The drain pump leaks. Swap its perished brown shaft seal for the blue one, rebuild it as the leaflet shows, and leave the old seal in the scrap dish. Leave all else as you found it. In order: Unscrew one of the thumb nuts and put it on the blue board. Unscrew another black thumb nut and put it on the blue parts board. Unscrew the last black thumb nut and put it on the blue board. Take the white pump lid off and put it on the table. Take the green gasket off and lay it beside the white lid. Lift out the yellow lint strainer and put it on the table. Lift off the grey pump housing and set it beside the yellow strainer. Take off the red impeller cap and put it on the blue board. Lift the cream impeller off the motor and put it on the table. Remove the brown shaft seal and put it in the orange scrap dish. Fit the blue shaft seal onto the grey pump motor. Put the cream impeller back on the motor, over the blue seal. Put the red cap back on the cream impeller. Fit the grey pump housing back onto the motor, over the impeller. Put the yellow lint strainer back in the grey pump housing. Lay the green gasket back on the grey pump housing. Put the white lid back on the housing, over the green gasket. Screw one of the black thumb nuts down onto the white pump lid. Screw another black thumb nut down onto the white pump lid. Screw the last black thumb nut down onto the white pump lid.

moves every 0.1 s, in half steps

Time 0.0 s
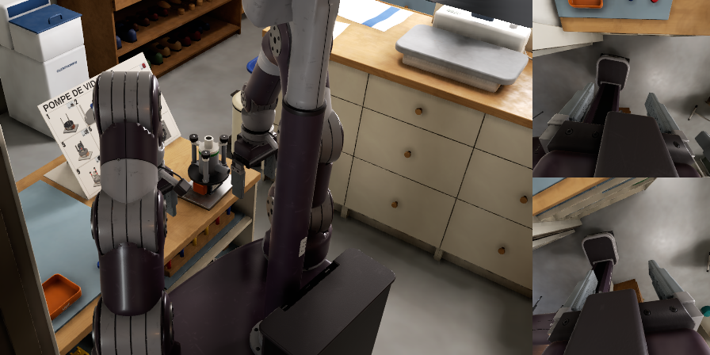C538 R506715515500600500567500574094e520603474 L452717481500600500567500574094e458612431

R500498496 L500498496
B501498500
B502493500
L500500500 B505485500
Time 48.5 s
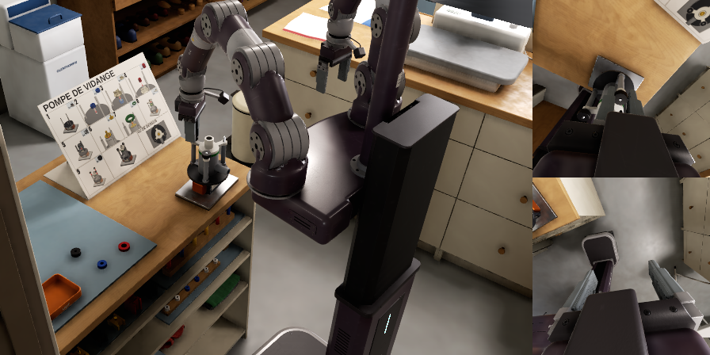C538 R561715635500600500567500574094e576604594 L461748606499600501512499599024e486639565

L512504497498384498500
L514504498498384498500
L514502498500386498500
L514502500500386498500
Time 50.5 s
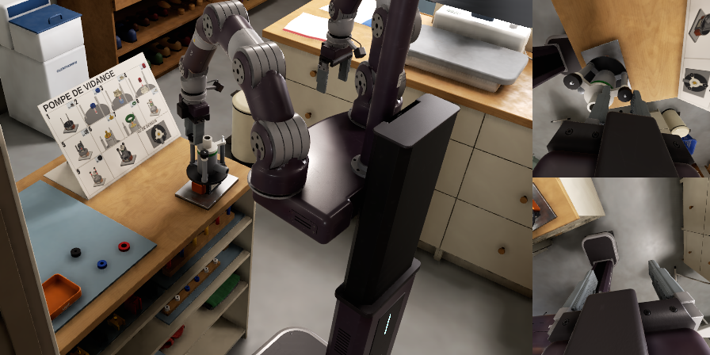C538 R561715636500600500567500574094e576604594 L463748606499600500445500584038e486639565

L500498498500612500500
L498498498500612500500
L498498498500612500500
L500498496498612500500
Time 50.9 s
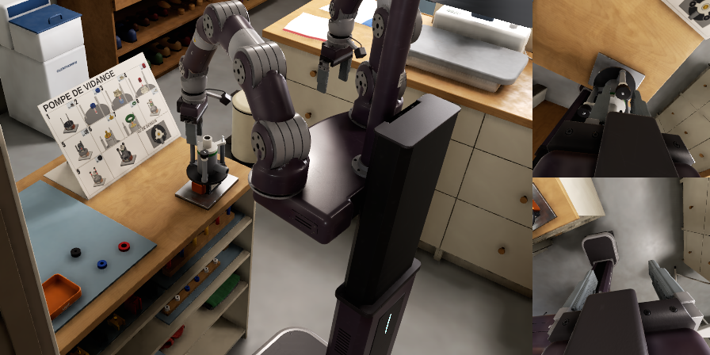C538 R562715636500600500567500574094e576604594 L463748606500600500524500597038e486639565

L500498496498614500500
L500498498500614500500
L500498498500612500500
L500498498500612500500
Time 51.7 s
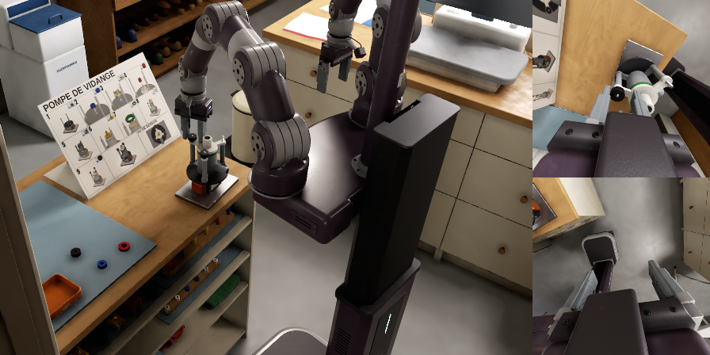C538 R561715636500600500567500574094e576604594 L463748606500600500591500458038e486640565

L502498496500614500500
L504498498500614500500
L504498498500612500500
L502498498500612500500
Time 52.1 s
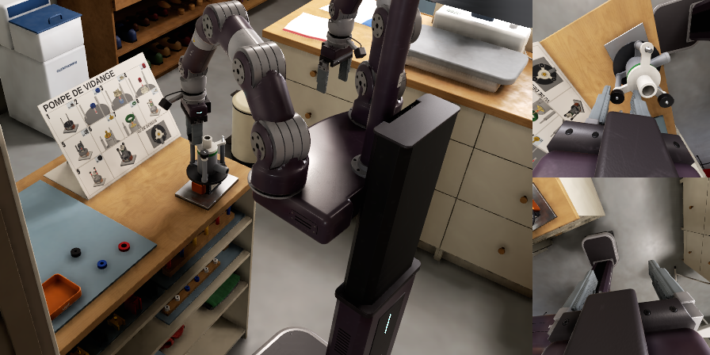C538 R562715636500600500567500574094e576604594 L463748606500600500530500405038e486640565

L500498498500612500500
L500500498500614500500
L500500498500614500500
L500498498500604500500
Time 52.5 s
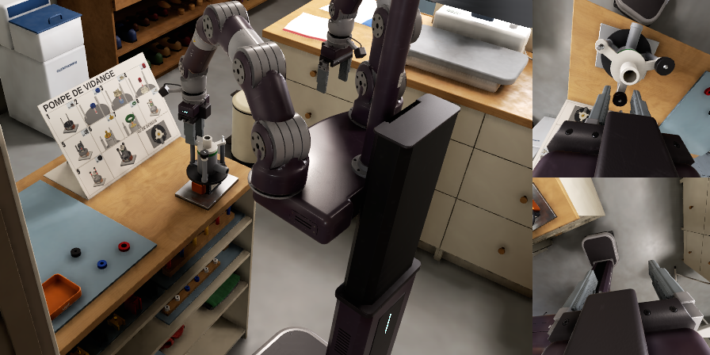C538 R562715636500600500567500574094e576604594 L463749606500600499449499414038e486640565

L500498498502566500500
hold
L500498496500504500500
L500498496500500500462
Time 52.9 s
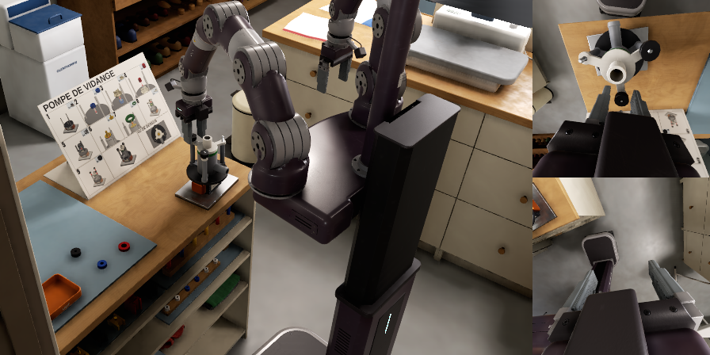C538 R562715636500600500567500574094e576604594 L463749606500600500426500432038e486640565

hold
hold
hold
hold
hold
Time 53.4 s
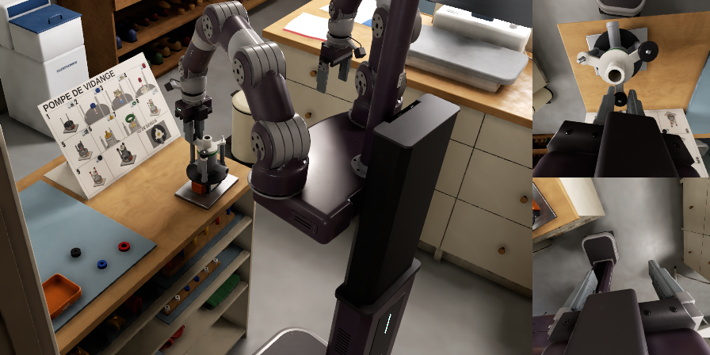C538 R561715636500600500567500574094e576604594 L463749606500600500426500432024e486640565

L502498498500454500500
L502498498500408500500
L500498498500388500500
L498498496500386500500
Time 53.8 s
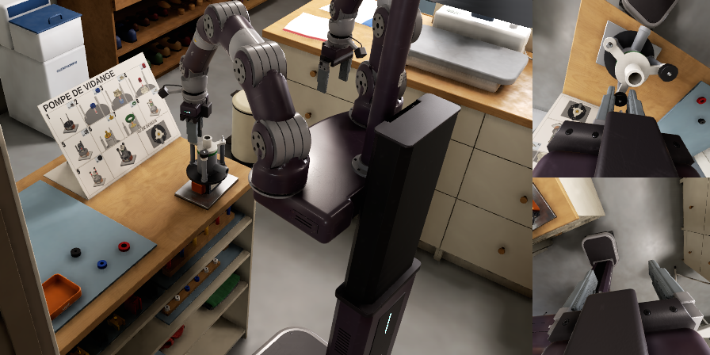C538 R562715636500600500567500574094e576604594 L463749607500600500470500404024e486640565

Re500502502 L497498494500386500500e496496504
L497498490500386500500
L501498488500386500500
L506500487500386500500
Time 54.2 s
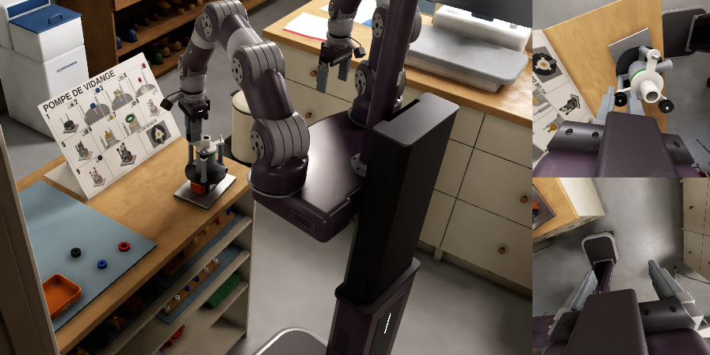C538 R561715636500600500567500574094e576604594 L462748608499600501551501414024e486639566

L506500487500386498500
L506502485498386498500
L506504483496386496500
L508504483497386494500
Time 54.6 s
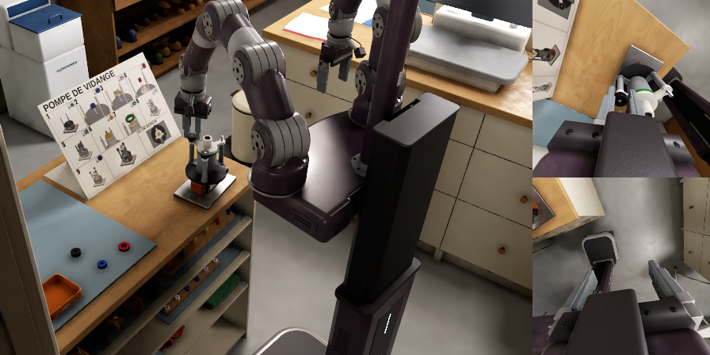C538 R561715636500600500567500574094e576604594 L461747608497600502599503489024e486638565

L510506481497386494500
L512508481497386494500
L514508483497386494500
L514512485497386494500
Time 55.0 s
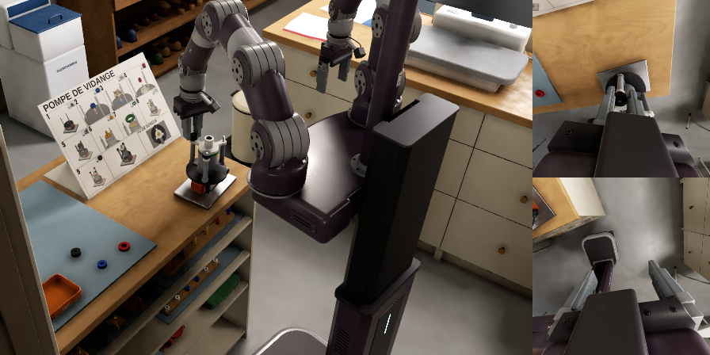C538 R561715635500600500567500574094e576604594 L461747607498600501575501566024e486638565

L516514488499386494500
L515514490499386494500
L517514494498386496500
L517514496498386496500
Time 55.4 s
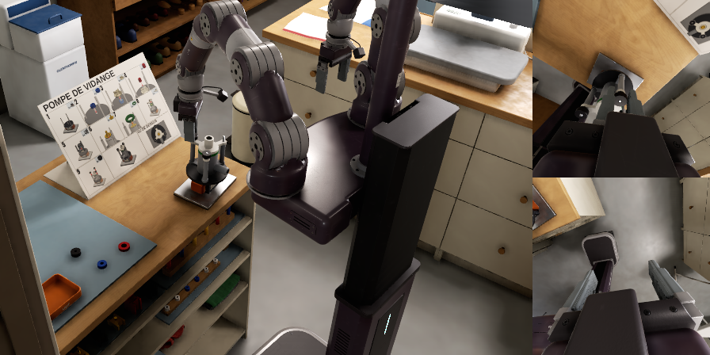C538 R561715635500600500567500574094e576604594 L460747606498600501512499599024e486638565

L518512500498386496500
L520510500498386496500
L518508498498386498500
L515506496498388498500
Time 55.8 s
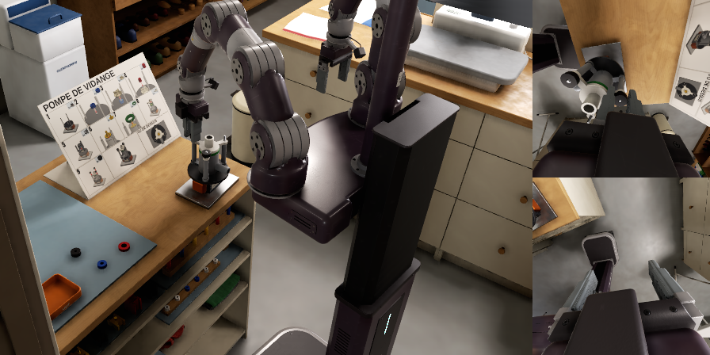C538 R561715636500600500567500574094e576604594 L461748606499600500427499568024e486639565

L513504495498388498500
L512502497500386498500
L512502499500386498500
L510502499500396500514
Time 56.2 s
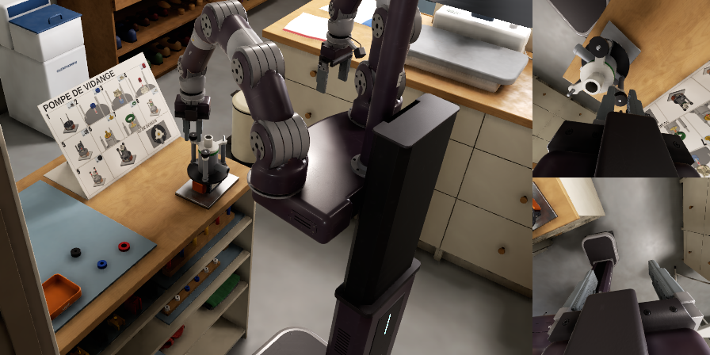C538 R561715636500600500567500574094e576604594 L462748606500600500400500492025e486639565

L508500499500434500500
hold
L500498498500496500500
L498500498500508500500
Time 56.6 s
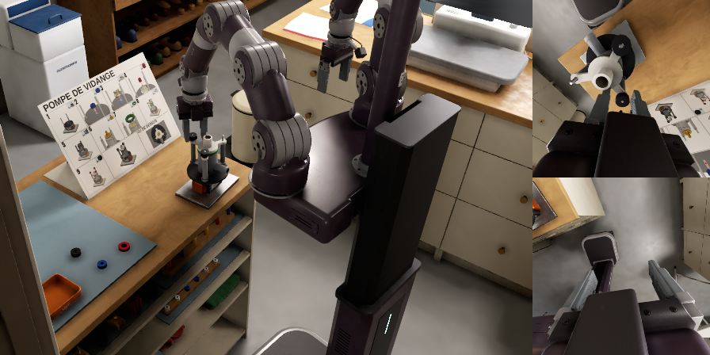C538 R562715636500600500567500574094e576604594 L463748606500600500404500473038e486639566

L498500498500546500500
L498498496500588500500
L500498496500608500500
L503498494500612500500
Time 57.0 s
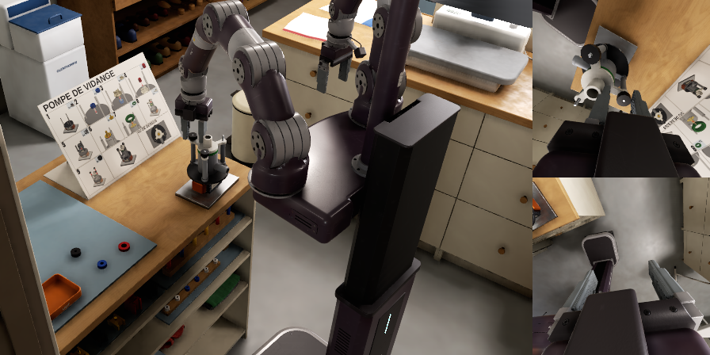C538 R562715636500600500567500574094e576604594 L463748606499600500403500525038e486639565

L502496498500614500500
L504496498500614498500
L506498497498614498500
L505498494498614500500
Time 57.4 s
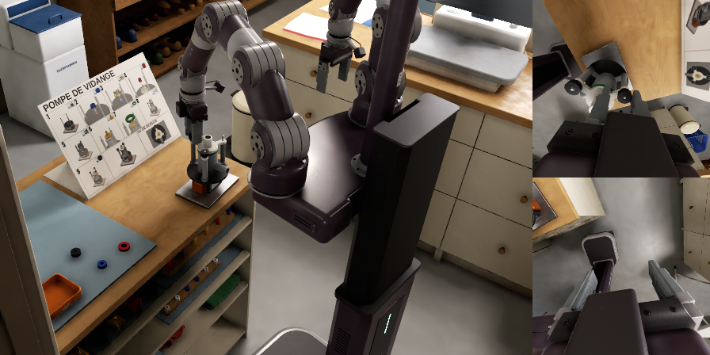C538 R561715636500600500567500574094e576604594 L462748607500600500463500593039e486639565

L505500494500612500500
L503500494500612500500
L501498494498612500500
L500498496498612500500
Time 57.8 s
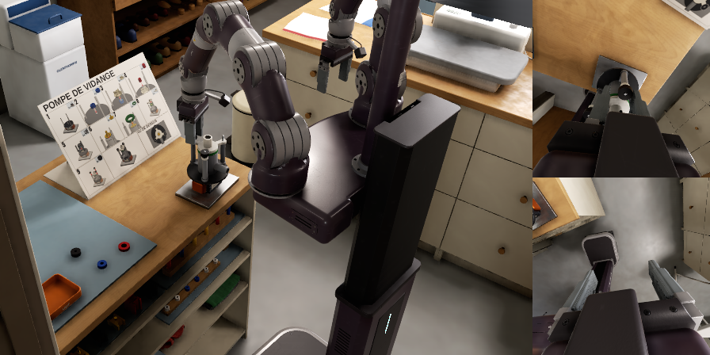C538 R562715636500600500567500574094e576604594 L463748606499600500544500590038e486639565

L500498498500612498500
L500500498500614498500
L500500496500614500500
L500498496500612502500
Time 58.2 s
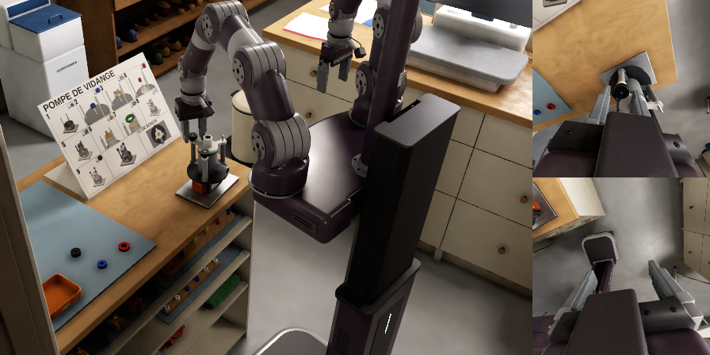C538 R562715636500600500567500574094e576604594 L463748606500600500596500528038e486639565

L500498496500612500500
L500498498500612500500
L502498496500612500500
L502498498500612500500
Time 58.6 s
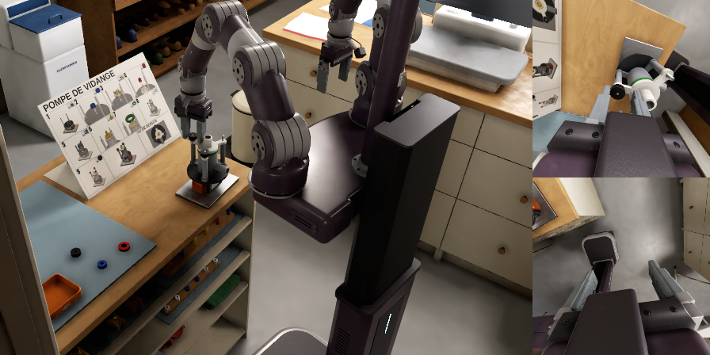C538 R562715636500600500567500574094e576604594 L462748606500600500591500458039e486639565

L502498496500614500500
L504498496500614500500
L507498495500612500500
L509498495500612500500
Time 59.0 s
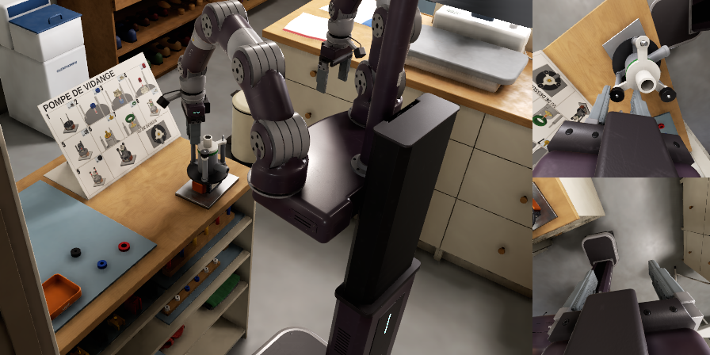C538 R561715636500600500567500574094e576604594 L462748607500600500520501402039e486639565

L507498493498614500500
L505498494498614500500
L502500496500612500500
L500500498500604500500
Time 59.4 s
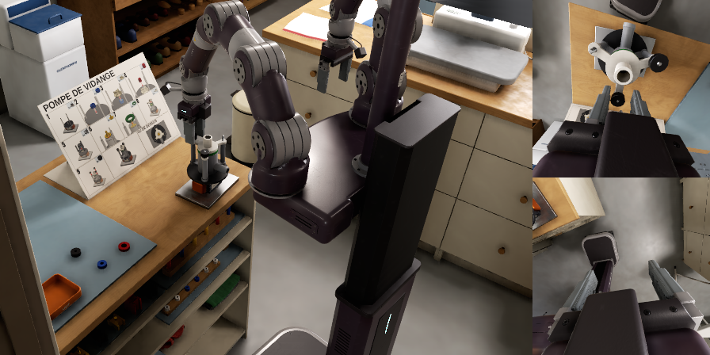C538 R562715636500600500567500574094e576604594 L463748606500600500441500419038e486639565

L500498498500566500500
L500498498500526500500
L500498498
L500498498502498500462
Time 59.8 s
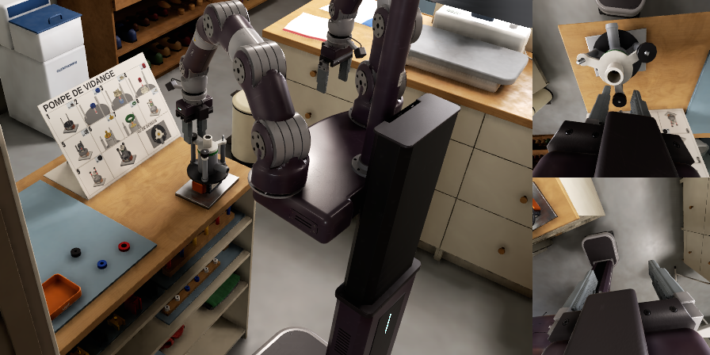C538 R562715636500600500567500574094e576604594 L463748606500600500426499433038e486639565

hold
hold
L500498496500500500500
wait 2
L498498496500454500500
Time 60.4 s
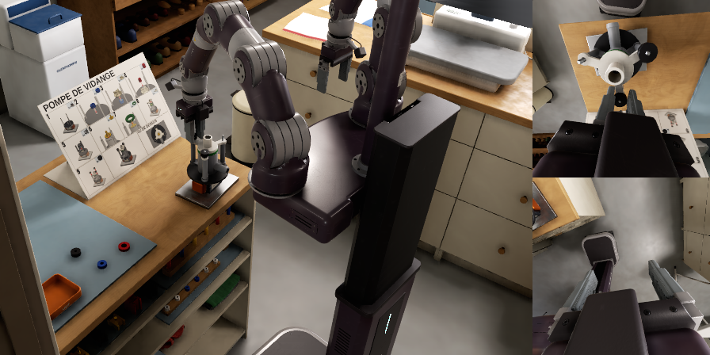C538 R562715636500600500567500574094e576604594 L463748607500600500429500430024e486639565

L498496496500408500500
L496496496500388500500
L497496494500386498500
L499496492500384500500
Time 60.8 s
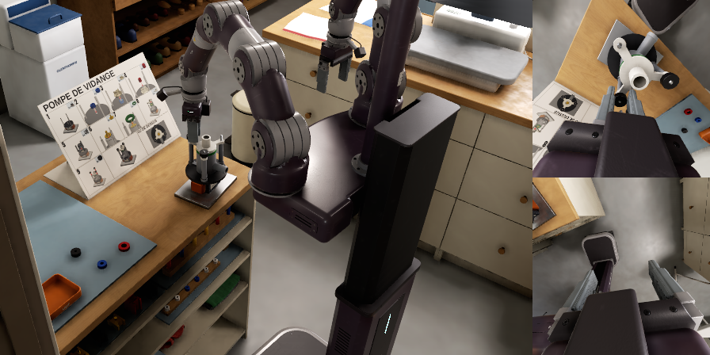C538 R561715636500600500567500574094e576604594 L462748607500600500501500400024e486639565

L503496490500386500500
L505496489500386498500
L506498487498384498500
L506500485498384498500
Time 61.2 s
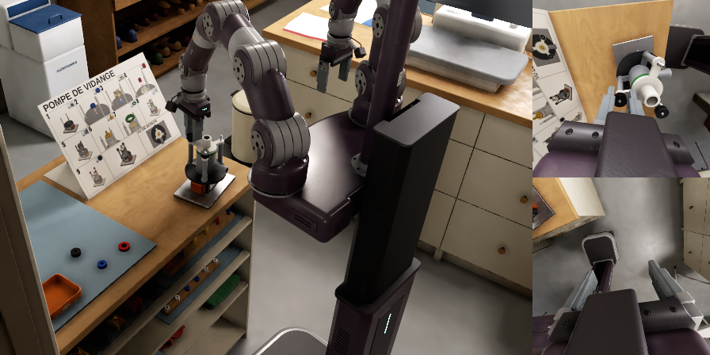C538 R562715636500600500567500574094e576604594 L462747608498600502575502433024e486639565

L506502485496386496500
L506504485496386496500
L508504483495384493500
L512504481497384494500
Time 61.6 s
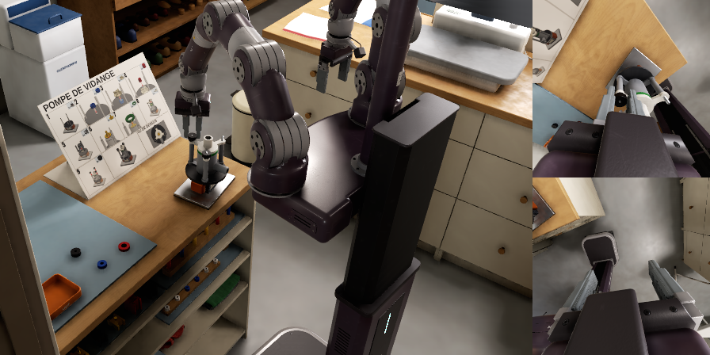C538 R561715636500600500567500574094e576604594 L461747608497600502599503510024e486638565

L512506483497386494500
L514508485497386492500
L514510487499384492500
L515510492499384494500
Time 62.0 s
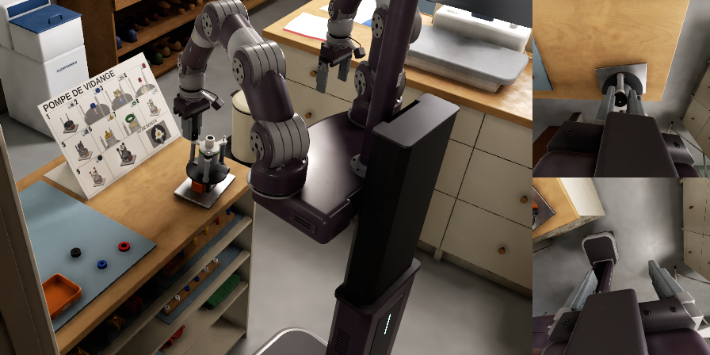C538 R561715635500600500567500574094e576604594 L461746606498600501559500581024e486638564

L517512494499386494500
L518512498498386496500
L518512500498384496500
L520512502498384498500
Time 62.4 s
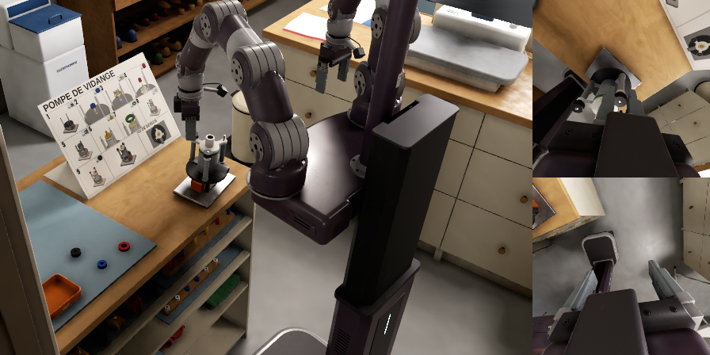C538 R561715635500600500567500574094e576604594 L460746606499600501480498598024e486638564

L520510500498392498500
L520506500496432496500
L517500496
L513498495496496498500
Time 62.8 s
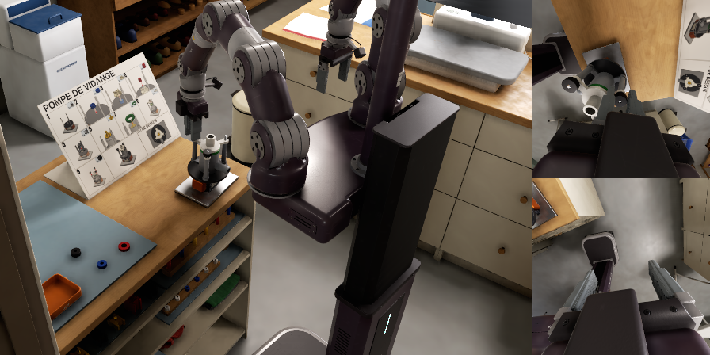C538 R561715636500600500567500574094e576604594 L462747607498600501443498582024e486638564

L511496495
L511496495
hold
hold
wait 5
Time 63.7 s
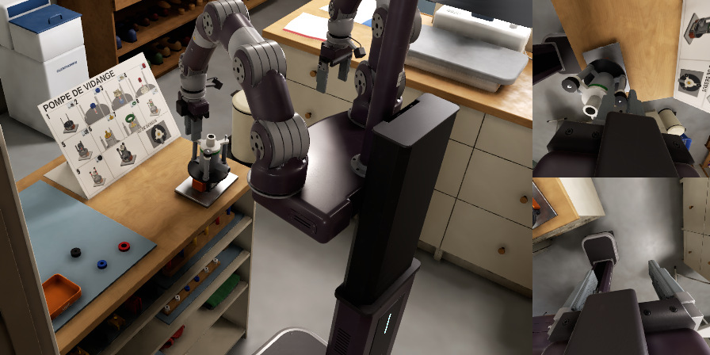C538 R561715636500600500567500574094e576604594 L462746607498600502443498582024e487638564

L506498497
L504500496
L502502498
L500504500
